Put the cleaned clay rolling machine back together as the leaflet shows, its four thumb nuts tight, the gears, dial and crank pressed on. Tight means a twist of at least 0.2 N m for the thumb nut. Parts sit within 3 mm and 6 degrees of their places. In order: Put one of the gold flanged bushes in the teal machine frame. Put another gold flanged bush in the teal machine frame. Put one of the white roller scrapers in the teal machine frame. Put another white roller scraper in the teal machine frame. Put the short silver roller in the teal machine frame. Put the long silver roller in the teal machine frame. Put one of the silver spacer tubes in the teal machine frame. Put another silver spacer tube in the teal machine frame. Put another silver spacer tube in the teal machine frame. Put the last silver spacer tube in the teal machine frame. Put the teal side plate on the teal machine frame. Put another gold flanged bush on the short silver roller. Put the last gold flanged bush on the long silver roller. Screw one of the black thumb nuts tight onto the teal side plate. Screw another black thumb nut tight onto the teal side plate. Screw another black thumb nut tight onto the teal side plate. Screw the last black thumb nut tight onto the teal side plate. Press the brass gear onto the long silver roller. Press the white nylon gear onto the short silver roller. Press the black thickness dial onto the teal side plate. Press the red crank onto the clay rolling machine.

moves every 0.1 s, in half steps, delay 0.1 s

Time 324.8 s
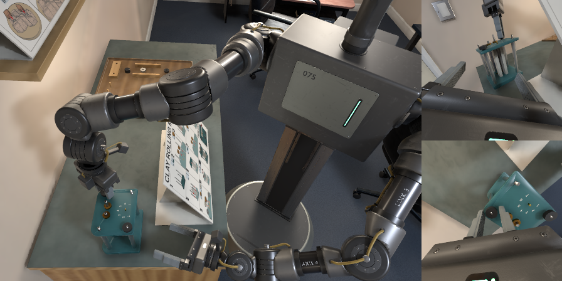C550 R435689353500600500582500443032e493601363 L479699324405500530526550583110e603670305

hold
hold
hold
hold
R500500500500508500500
R500500500500522500500e498488504
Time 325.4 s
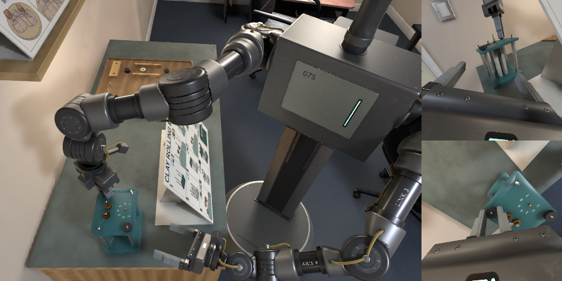C550 R435689353500600500582500443024e493601363 L479699324405500531526550583110e603670305

R500500500500548500500
R500500500500580500500
R500500500500602500500
R500500500500610500500e495474511
R500502500500610500500
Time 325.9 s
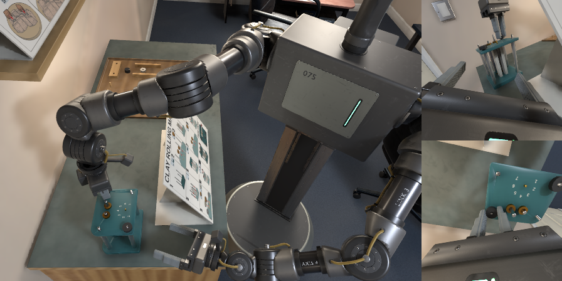C550 R435689353500600500534500406024e492598364 L479699324405500530526550583110e603670305

R500502500500610500500
R500500500498610499500
R500500500498610499500e498492504
R500500500500610500500
R500500500500610500500e503502497
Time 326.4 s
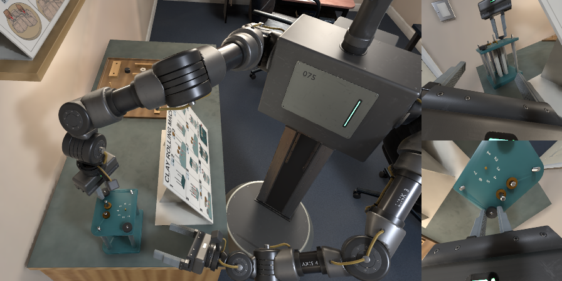C550 R435689353500600500441500419024e491593367 L479699324405500530526550583110e603670305

R500500500500610500500e502504496
R500500500500610500500
R500500500500610500500e503500499
R500500500500612500500
R500500500500612500500e503502499
